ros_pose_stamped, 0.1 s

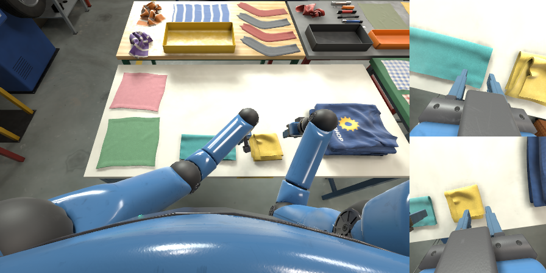R 479 -368 962, 31 0 -95, 1 -100 0, 36. L 491 -135 874, 7 11 -99, 1 -99 -11, 48. Base. Head 0 62. Camera 95 0 1662, 47 0 -88, 0 -100 0
right_pose: {position: {x: 0.4794, y: -0.3685, z: 0.9621}, orientation: {x: 0.988, y: 0.004, z: 0.156, w: 0.001}}
right_gripper: {position: 0.0355}
left_pose: {position: {x: 0.4906, y: -0.1346, z: 0.8735}, orientation: {x: -0.998, y: -0.005, z: -0.037, w: 0.054}}
left_gripper: {position: 0.0476}
base: {forward: 0.0000, left: 0.0000, turn_left: 0.000}
head: {pan: 0.000, tilt: 1.078}

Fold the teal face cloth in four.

right_pose: {position: {x: 0.4796, y: -0.3687, z: 0.9620}, orientation: {x: 0.988, y: 0.004, z: 0.156, w: 0.001}}
right_gripper: {position: 0.0356}
left_pose: {position: {x: 0.4908, y: -0.1347, z: 0.8732}, orientation: {x: -0.998, y: -0.005, z: -0.037, w: 0.055}}
left_gripper: {position: 0.0416}
base: {forward: 0.0000, left: -0.0001, turn_left: 0.000}
